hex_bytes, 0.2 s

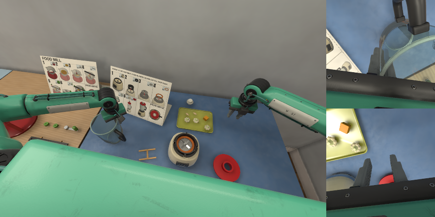R 385 588 368, 0 100 0, 97 0 -24, 36. L -253 632 353, -4 100 -3, -84 -5 -53, 4. Base. Head 12 54. Camera 1569, 0 82 58, 100 0 0

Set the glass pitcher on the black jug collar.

8047FF802800800800ABC80B80879D800800800FFF800800800800800
